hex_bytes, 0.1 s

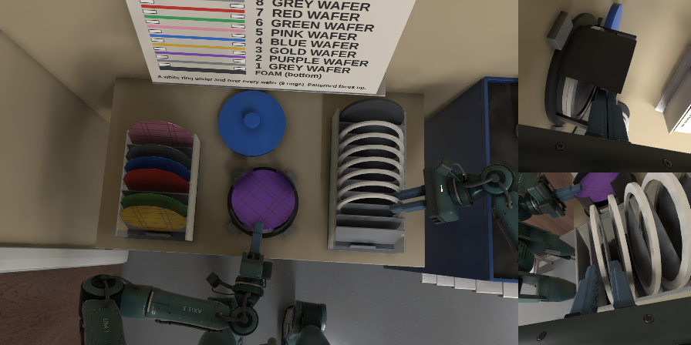R 300 998 108, -80 59 -14, 6 30 95, 16. L -3 1057 58, 16 21 97, 2 -98 21, 0. Base. Camera 1957, 0 98 17, 100 0 0

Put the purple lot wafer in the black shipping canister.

800800800800800800DAB8037C38097CE807816FFF800800800
